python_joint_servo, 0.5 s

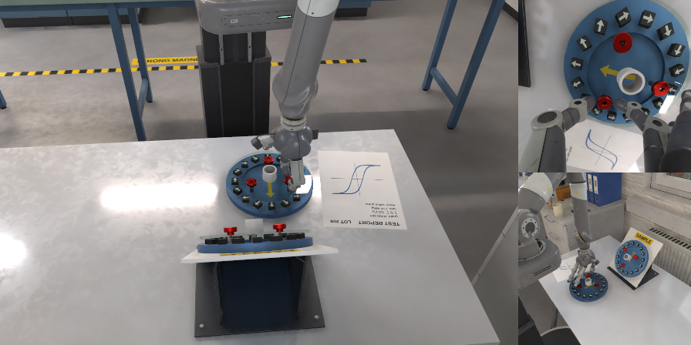R joints -19 56 -6 132 -30 -12 -132, 378 68 799, 0 1 -100, -100 -5 0, 33, tips 0 -30 176, 30 125 157, 0 27 178, -30 123 159. Torso joints 900. Base. Camera 1176 -184 1600, -71 15 -69, 20 98 1
arm.servo_j([-0.326, 0.978, -0.109, 2.312, -0.530, -0.205, -2.301])
arm.gripper.move(0.033)
arm.move_thumb(0.000, -0.030, 0.176)
arm.move_index(0.030, 0.125, 0.157)
arm.move_middle(0.000, 0.027, 0.178)
arm.move_ring(-0.030, 0.123, 0.159)
torso.move(0.900)
base.move(0.000, 0.000, 0.000)

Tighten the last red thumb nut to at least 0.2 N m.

arm.servo_j([-0.334, 0.979, -0.118, 2.312, -0.561, -0.209, -2.326])
arm.gripper.move(0.025)
arm.move_thumb(0.000, -0.026, 0.176)
arm.move_index(0.030, 0.124, 0.157)
arm.move_middle(0.000, 0.022, 0.178)
arm.move_ring(-0.030, 0.125, 0.157)
